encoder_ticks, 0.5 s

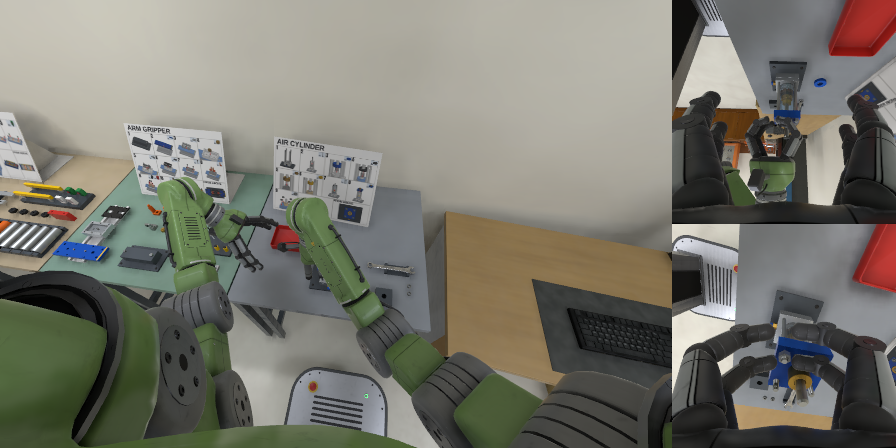R joints -43 19 15 81 115 154 143, 430 124 150, 0 0 -100, 97 26 0, 14, tips 18 -16 130, 18 15 130, -18 15 130, -18 -15 130. L joints 34 -12 78 33 142 165 -96, 449 281 201, 0 -65 -76, 100 0 0, 126, tips 18 74 147, 18 -74 147, -18 -74 147, -18 74 147. Torso joints 816. Base. Camera 106 13 833, 58 8 -81, 14 -99 0
1563,2266,2220,2969,3356,3796,3673,14,18,-16,130,18,15,130,-18,15,130,-18,-15,130,2429,1914,2935,2422,3668,3923,954,126,18,74,147,18,-74,147,-18,-74,147,-18,74,147,816,0,0,2048

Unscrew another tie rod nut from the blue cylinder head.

1563,2266,2222,2968,3355,3797,3671,1,18,-8,130,18,7,130,-18,10,130,-18,-7,130,2429,1914,2935,2422,3668,3923,953,126,18,74,147,18,-74,147,-18,-74,147,-18,74,147,816,0,0,2048
